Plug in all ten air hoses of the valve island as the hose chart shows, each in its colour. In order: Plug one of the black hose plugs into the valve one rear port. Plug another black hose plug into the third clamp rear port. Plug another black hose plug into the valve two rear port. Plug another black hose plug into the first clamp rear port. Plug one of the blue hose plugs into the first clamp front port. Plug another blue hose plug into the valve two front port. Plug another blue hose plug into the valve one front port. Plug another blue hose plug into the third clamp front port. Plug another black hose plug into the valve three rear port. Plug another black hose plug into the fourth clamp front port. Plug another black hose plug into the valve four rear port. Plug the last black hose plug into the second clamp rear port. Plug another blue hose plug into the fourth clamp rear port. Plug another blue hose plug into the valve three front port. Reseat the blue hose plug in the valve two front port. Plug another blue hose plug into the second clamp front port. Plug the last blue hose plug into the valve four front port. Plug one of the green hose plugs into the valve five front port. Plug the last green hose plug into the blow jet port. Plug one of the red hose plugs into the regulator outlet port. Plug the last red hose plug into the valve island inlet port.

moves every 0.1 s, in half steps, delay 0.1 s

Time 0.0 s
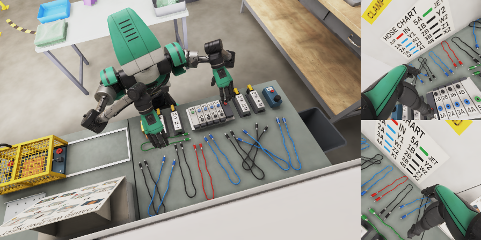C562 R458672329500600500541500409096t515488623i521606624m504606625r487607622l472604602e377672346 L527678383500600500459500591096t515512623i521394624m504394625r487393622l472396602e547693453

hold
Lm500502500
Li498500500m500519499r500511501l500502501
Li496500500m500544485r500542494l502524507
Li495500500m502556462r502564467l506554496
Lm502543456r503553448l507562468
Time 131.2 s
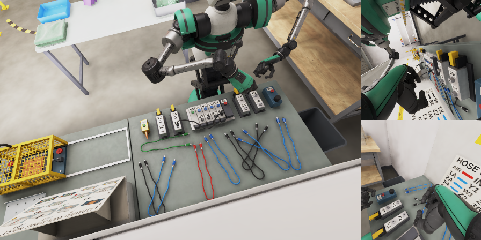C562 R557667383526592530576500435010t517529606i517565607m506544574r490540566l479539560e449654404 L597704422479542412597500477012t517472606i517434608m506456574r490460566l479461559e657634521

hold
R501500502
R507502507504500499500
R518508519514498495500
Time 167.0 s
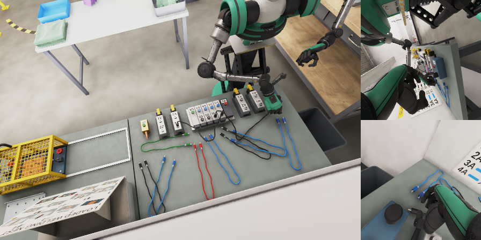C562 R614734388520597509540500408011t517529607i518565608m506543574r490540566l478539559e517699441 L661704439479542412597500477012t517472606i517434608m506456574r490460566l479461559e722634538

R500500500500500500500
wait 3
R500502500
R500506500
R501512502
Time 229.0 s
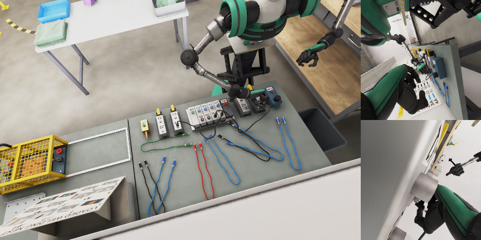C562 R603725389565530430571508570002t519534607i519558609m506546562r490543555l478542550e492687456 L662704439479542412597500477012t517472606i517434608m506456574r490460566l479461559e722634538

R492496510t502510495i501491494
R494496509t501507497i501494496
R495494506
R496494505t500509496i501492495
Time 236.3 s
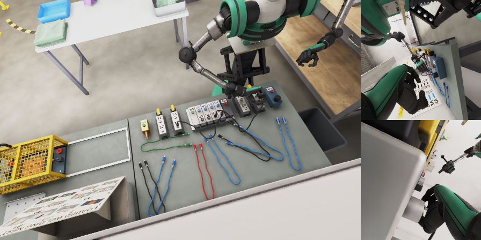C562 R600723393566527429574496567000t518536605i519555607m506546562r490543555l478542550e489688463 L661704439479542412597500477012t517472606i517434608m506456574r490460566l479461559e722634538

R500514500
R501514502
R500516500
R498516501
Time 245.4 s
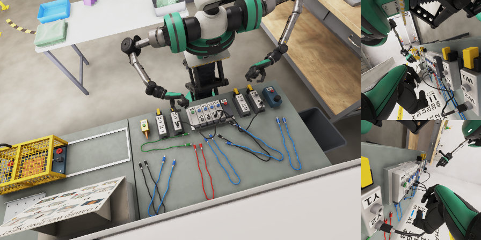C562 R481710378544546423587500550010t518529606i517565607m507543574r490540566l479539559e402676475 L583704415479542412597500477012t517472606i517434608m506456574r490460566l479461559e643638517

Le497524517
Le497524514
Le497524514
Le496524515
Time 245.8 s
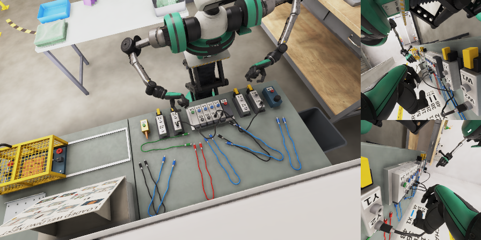C562 R481709378544546423587500550010t518529606i517565607m507543574r490540566l479539559e402676475 L584703415480542412597500477012t517472606i517434608m506456574r490460566l479461559e643643520

Le496526515
Le494528516
Le495524513
Le495528513
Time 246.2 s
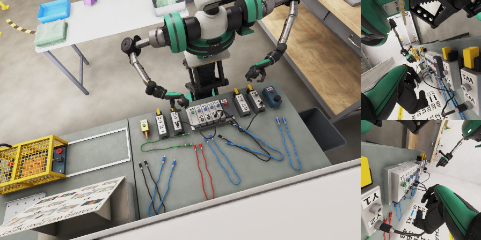C562 R481710378544546423587500550010t518529606i517565607m507543574r490540566l479539559e402677475 L583704415479542412597500477012t517472606i517434608m506456574r490460566l479461559e642648523

Le493528515
L498500497t500503500i500497499e496530508
L486504483500496500500t499508501i499491500
L472506463501494502500t498512502i498486502
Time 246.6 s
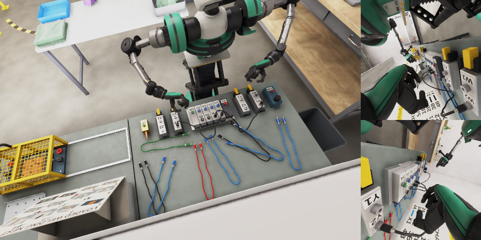C562 R481709378544546423587500550010t518529606i517565607m507543574r490540566l479539559e402677475 L583704414480542411598500478016t517475606i517431608m506456574r490460566l479461559e641653524

L456512440501490502500t497514510i498483511
L450514425499486503500t498513513i499489512
L455514422501484504500t499509510
L465512429501484504500t499504505i500498504
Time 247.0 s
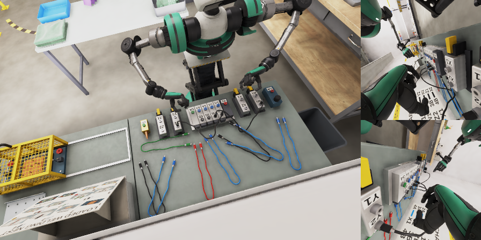C562 R481710378544546423587500550010t518529606i517565607m507543574r490540566l479539559e402677475 L574706400487543410599502486041t514491619i515414620m506456574r490460566l479461559e648654503

L471514430502478503500t499501501
L470514426505472507500t501501501e498536409
L472510422507466510500
L479512427510464510500t501502500
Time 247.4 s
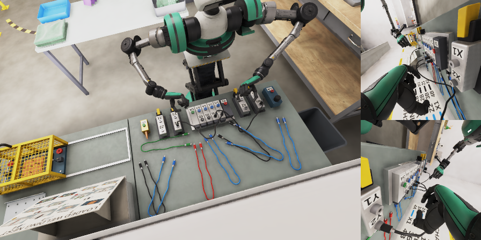C562 R481709378544546423587500550010t518529606i517565607m507543574r490540566l479539559e402676475 L569709385501546411600507504043t515492620i515413621m506456574r490460566l479461559e649659485

L486510434508464509500
L491508445512466511500
L496504456515468511500
L500502461518470512500
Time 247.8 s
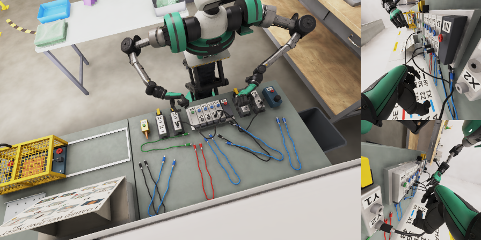C562 R481710378544546423587500550010t518529606i517565607m507543574r490540566l479539559e402676474 L568712374517554417595512528044t515494620i515413621m506456574r490460566l479461559e646664471

L500502466521472512500
L502502467522472514500
L501500473522472514500
L500502478524472513500
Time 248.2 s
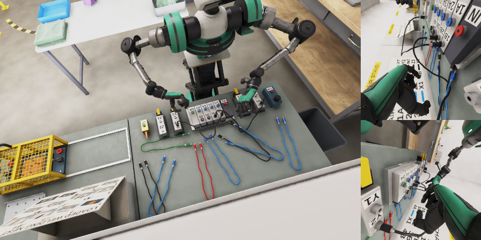C562 R481710378544546423587500550010t518529606i517565607m507543574r490540566l479539559e402676475 L568713368527567431586515548044t515494620i515413621m506456574r490460566l479461559e642665462

L499502484524474513500
L499502488526480513500
L502504492529486514500
L503502493530490516500
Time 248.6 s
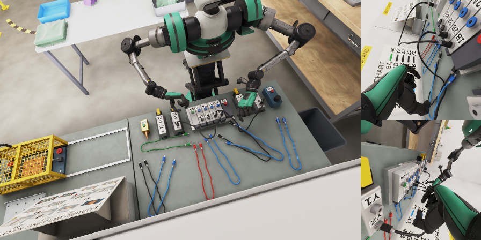C562 R481710378544546423587500550010t518529606i517565607m507543574r490540566l479539559e402676475 L568714366529581448577513562044t515494620i515413621m506456574r490460566l479461559e640663456

L503504493531492517500
L503502493533494519500
L501504494533494519500
L501506494534492518500
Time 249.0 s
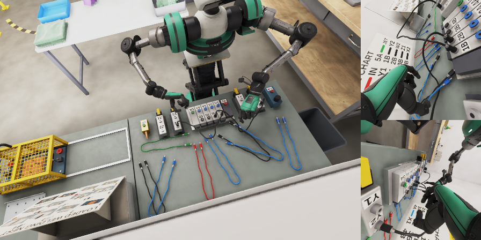C562 R481709378544546423587500550010t518529606i517565607m507543574r490540566l479539559e402676475 L568715366520593469573507568044t515494620i515413621m506456574r490460566l479461559e639659453

L501508494533492516500
L501508494533494516500
L503512498531500517500
L503514498533506519500
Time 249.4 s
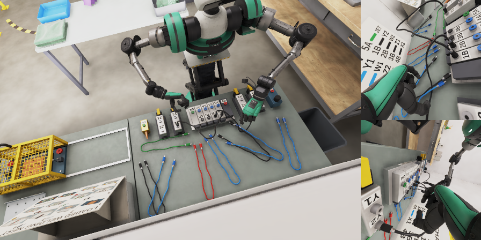C562 R481709378544546423587500550010t518529606i517565607m507543574r490540566l479539559e402676475 L568718365510599492570499572044t515494620i515413621m506456574r490460566l479461559e636659449

L503518501530510518500
L501520502530512518500e484512480
L502524506530512518500
L502526506531512520500
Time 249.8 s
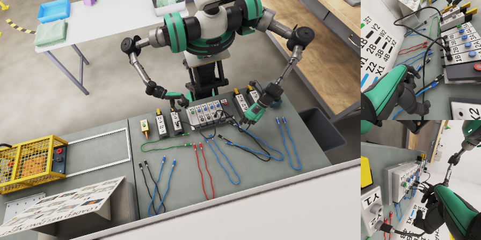C562 R481710378544546423587500550010t518529606i517565607m507543574r490540566l479539559e402676475 L568722367497599512575494565044t515494620i515413621m506456574r490460566l479461559e633661445

L500526507530512518500
L500524507526512516500
L500520507520510511500
L501514504513506508500
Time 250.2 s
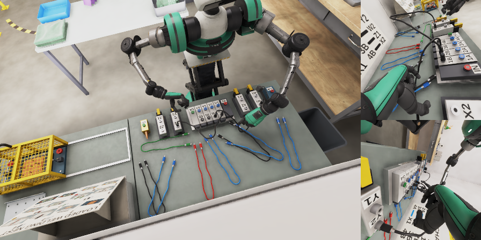C562 R481709378544546423587500550010t518529606i517565607m507543574r490540566l479539559e402676475 L568726369488594531581492558044t515494620i515413621m506456574r490460566l479461559e628667441

L499508503508502504500
hold
hold
hold
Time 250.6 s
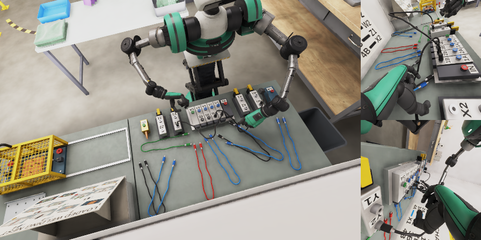C562 R481709378544546423587500550010t518529606i517565607m507543574r490540566l479539559e402676475 L568727369486593534582491557044t515494620i515413621m506456574r490460566l479461559e627668440

hold
L501502502
L499506503
L498510504
L498512504
L499512506500502500500
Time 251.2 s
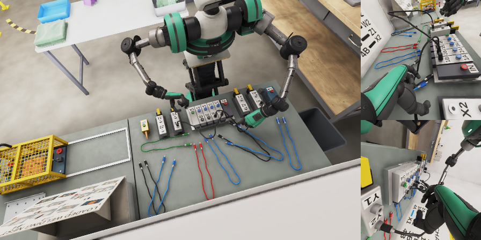C562 R481709378544546423587500550010t518529606i517565607m507543574r490540566l479539559e402676475 L567729370486593534582491557044t515494620i515413621m506456574r490460566l479461559e627668441

L499512506
L498510504
L498510501
L498512501
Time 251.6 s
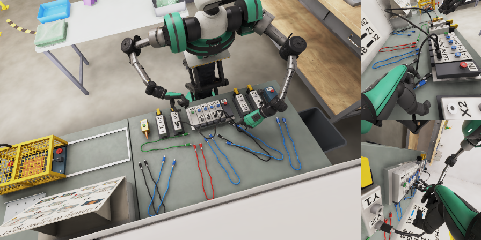C562 R481709378544546423587500550010t518529606i517565607m507543574r490540566l479539559e402676475 L567731371487593534582491556044t515494620i515413621m506456574r490460566l479461559e627669441

L499512503
L499512503
L499512503
L499512503
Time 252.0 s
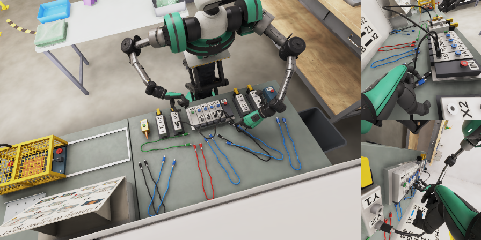C562 R481709378544546423587500550010t518529606i517565607m507543574r490540566l479539559e402676475 L567734371486593534582491556044t515494620i515413621m506456574r490460566l479461559e627671441

L500512500
L500512500
L500512500e498498497
L500512500
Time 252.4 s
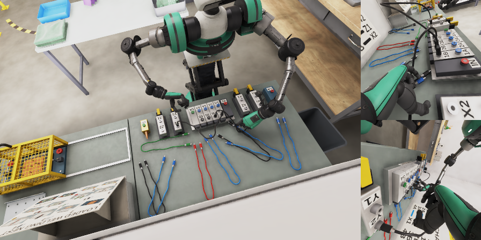C562 R481709378544546423587500550010t518529606i517565607m507543574r490540566l479539559e402676475 L567736371487593534582491556044t515494620i515413621m506456574r490460566l479461559e626671441

L500510500
L500510500
L501508502
L502508503
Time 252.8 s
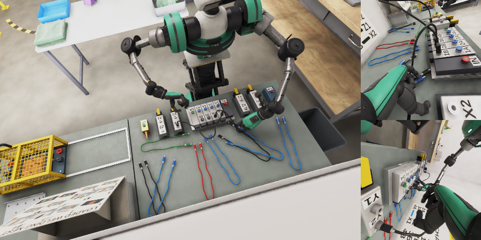C562 R481709378544546423587500550010t518529606i517565607m507543574r490540566l479539559e402676475 L567738371486593534582491556044t515494620i515413621m506456574r490460566l479461559e626672441

L505510504i500500499
L507514507
L500498500
L499496498502500499500
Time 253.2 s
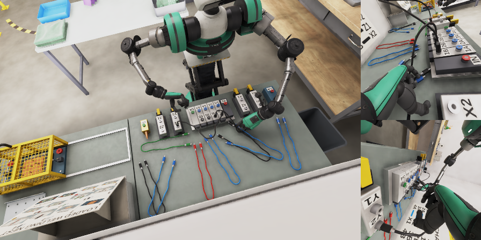C562 R481709378544546423587500550010t518529606i517565607m507543574r490540566l479539559e402676475 L568739371486593533582493556045t515494620i516411620m506456574r490460566l479461559e626672441

Li499502501
hold
L498500501
hold
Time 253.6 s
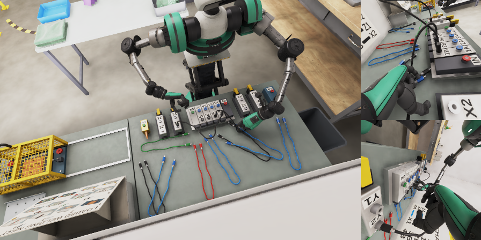C562 R481709378544546423587500550010t518529606i517565607m507543574r490540566l479539559e402676475 L567738371486593534582492556045t515494620i515413621m506456574r490460566l479461559e626672441

hold
hold
hold
hold
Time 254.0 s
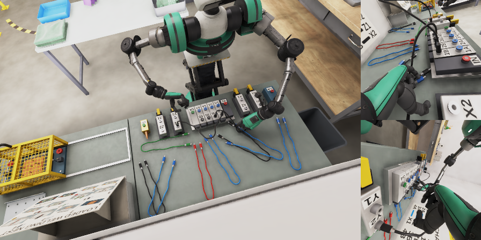C562 R481709378544546423587500550010t518529606i517565607m507543574r490540566l479539559e402676475 L567738371486593534582492556044t515494620i514413621m506456574r490460566l479461559e626672441

Li501500500
hold
hold
hold
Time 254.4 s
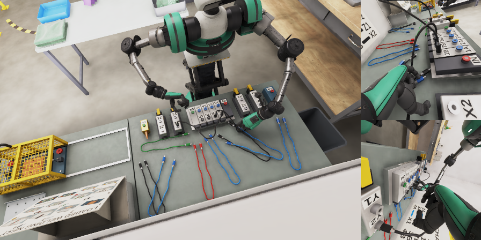C562 R481709378544546423587500550010t518529606i517565607m507543574r490540566l479539559e402676475 L567738371486593534582492556044t515494620i515413621m506456574r490460566l479461559e626672441

Li500499500
hold
hold
Lt500499500
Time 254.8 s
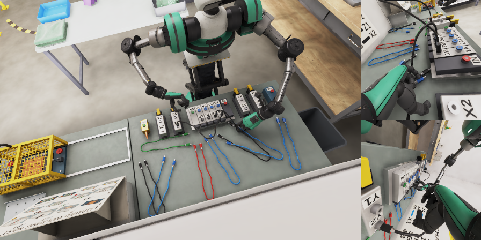C562 R481709378544546423587500550010t518529606i517565607m507543574r490540566l479539559e402676475 L567739371486593534582492556045t515494620i515413621m506456574r490460566l479461559e626672441

hold
hold
Li499500500
Lt500499499
hold
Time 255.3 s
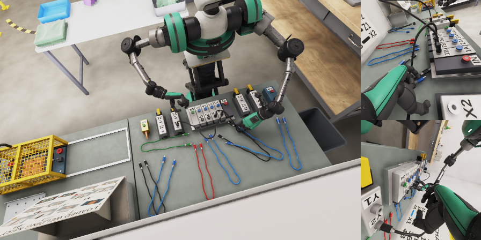C562 R481709378544546423587500550010t518529606i517565607m507543574r490540566l479539559e402676475 L567739371486593534582492556044t515493620i515412621m506456574r490460566l479461559e626672441

hold
hold
hold
Lt499499500
Li501500500
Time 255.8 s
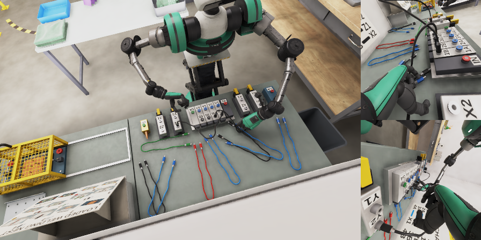C562 R481709378544546423587500550010t518529606i517565607m507543574r490540566l479539559e402676475 L567739371486593534582492556043t515492619i514412621m506456574r490460566l479461559e626672441

hold
L497500499t499499500
L494502499
L492506498t499500500
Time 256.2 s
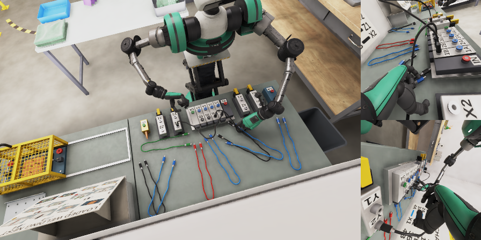C562 R481709378544546423587500550010t518529606i517565607m507543574r490540566l479539559e402676475 L567739371486593534582492556041t514491619i515413621m506456574r490460566l479461559e625672441

L496508498
L501506502
L508504504
L510504508i499501500
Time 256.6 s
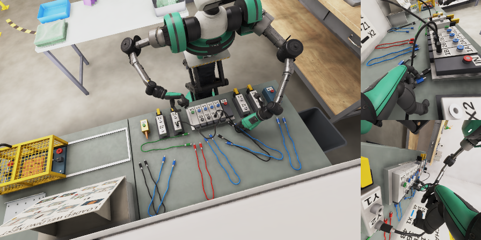C562 R481710378544546423587500550010t518529606i517565607m507543574r490540566l479539559e402676475 L566740371486593534582492556042t513491619i515412621m506456574r490460566l479461559e625673441

L512504506t501502501
L509502506t501503501
L509502506t502503501
L509502506
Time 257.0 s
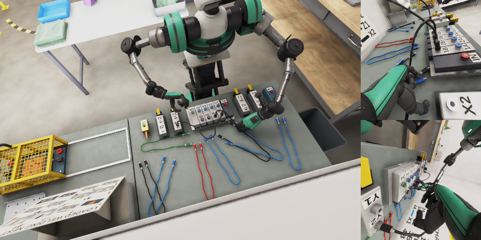C562 R481709378544546423587500550010t518529606i517565607m507543574r490540566l479539559e402676475 L568740372486593534582492556043t514493620i515413621m506456574r490460566l479461559e627673442

L509502506
L509500506
L510500508
L510500508
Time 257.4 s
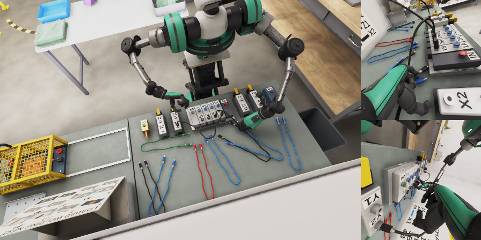C562 R481709378544546423587500550010t518529606i517565607m507543574r490540566l479539559e402676475 L570741373486593534582492556045t515494620i515413621m506456574r490460566l479461559e627673443

L510500508
L510500508
L510500508
L509500506
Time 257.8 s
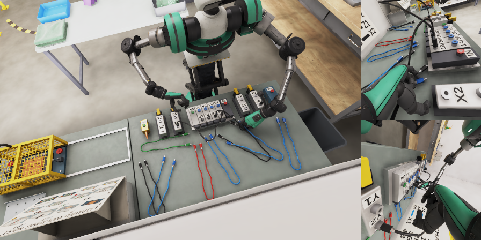C562 R481709378544546423587500550010t518529606i517565607m507543574r490540566l479539559e402676475 L572741375486593534582492556045t515494620i515413621m506456574r490460566l479461559e629673445

L509500506
L509500506l500500501
hold
L504498502
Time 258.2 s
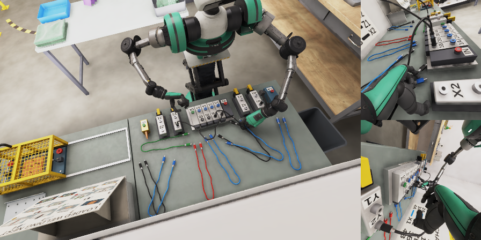C562 R481710378544546423587500550010t518529606i517565607m507543574r490540566l479539559e402676475 L574741376486593534582492556045t515494620i515413621m506456574r490460566l479461560e630673446

hold
L501498502
hold
L501500502
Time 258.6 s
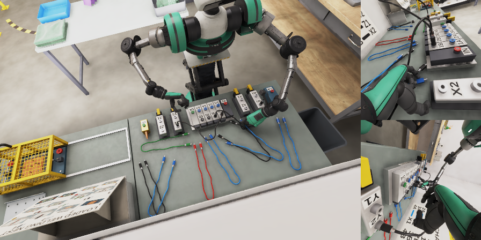C562 R481710378544546423587500550010t518529606i517565607m507543574r490540566l479539559e402676475 L574741376486593534582492556045t515494620i515413621m506456574r490460566l479461560e630673447

Ll500500499
hold
hold
hold
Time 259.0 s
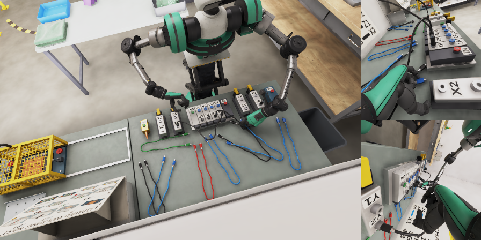C562 R481709378544546423587500550010t518529606i517565607m507543574r490540566l479539559e402676475 L574741376486593534582492556045t515494620i515413621m506456574r490460566l479461560e630673447

L506500501l501500500
L511500505
L516500506
L516498506
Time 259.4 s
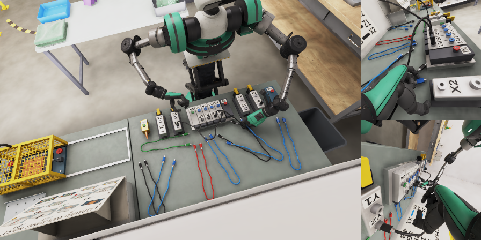C562 R481710378544546423587500550010t518529606i517565607m507543574r490540566l479539559e402676475 L576741377486593534582492556045t515494620i515413621m506456574r490460566l479461560e631673447

L512498504
L508500504
L504500502
hold
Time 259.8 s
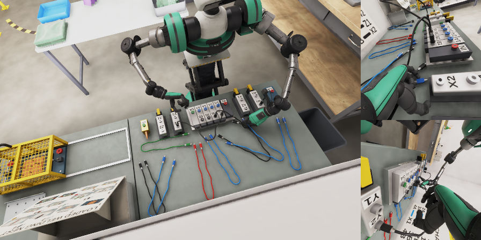C562 R481710378544546423587500550010t518529606i517565607m507543574r490540566l479539559e402676475 L578741378486593534582492556045t515494620i515413621m506456574r490460566l479461560e632673449

Ll500501500
hold
hold
L496494498t500496494i501505491
L489490495t501488486i502511486l500499500e497490492
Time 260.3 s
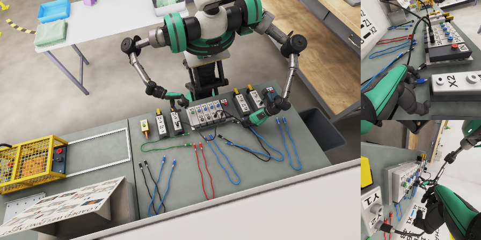C562 R481710378544546423587500550010t518529606i517565607m507543574r490540566l479539559e402676475 L578741378486593534582491556044t515494620i515413621m506456574r490460566l479462560e632673448

L485492493497508502500t501488487i502511488
L483498493495516506500t501489492i501510495
L483504493496520508500t501492497i501510499
L483502493497520509500t501490500i500505500
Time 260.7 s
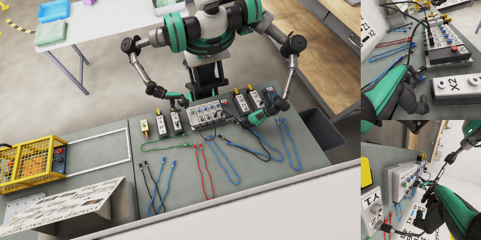C562 R481710378544546423587500550010t518529606i517565607m507543574r490540566l479539559e402676475 L575740376486593533586495550024t516480607i517427608m506456574r490460566l479461560e629673445

L487502495496518508500t501493500i501505500
L491500497496514505500t500501499i501503498l500500499
L494500499t499506500i500502500
Lt500501500i500501500
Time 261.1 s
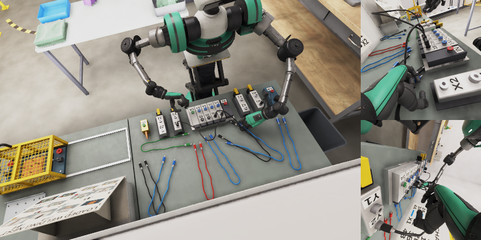C562 R481709378544546423587500550010t518529606i517565607m507543574r490540566l479539559e402676475 L572740375486594532592500540015t517474606i518434607m506456574r490460566l479461559e626674443

Lt500498500
L500500500501500502500t501496500i500501500l500500501
Lt500497499i500504499l500501500
Lt501492497i502509496m500500497r500499498l500500498
